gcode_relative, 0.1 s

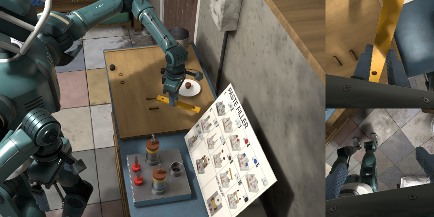R 310 -279 389, 0 0 -100, 0 -100 0, 110. L 434 335 154, 0 1 -100, -8 -100 -1, 23. Base. Camera 695 -754 1227, -19 68 -71, 95 30 3

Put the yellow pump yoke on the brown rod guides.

T2 G91 G1 X0.6 Y-23.5 Z7.0 A-0.2 B0.1 C-5.1 S0.1
